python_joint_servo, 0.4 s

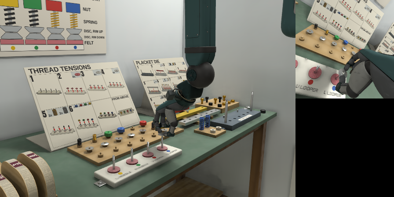R joints 2 70 113 -40 14, 532 6 59, 3 14 -99, 97 -22 0, 9, tips 18 29 107, 18 63 108, 6 43 68. Torso joints 854. Camera -17 574 341, 72 -66 -20, -68 -74 0
arm.servo_j([0.036, 1.219, 1.970, -0.705, 0.237])
arm.gripper.move(0.009)
arm.move_thumb(0.018, 0.029, 0.107)
arm.move_index(0.018, 0.063, 0.108)
arm.move_middle(0.006, 0.043, 0.068)
torso.move(0.854)

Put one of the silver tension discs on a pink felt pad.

arm.gripper.move(0.007)
arm.move_thumb(0.018, 0.031, 0.106)
arm.move_index(0.019, 0.060, 0.107)
arm.move_middle(0.006, 0.043, 0.069)
torso.move(0.849)
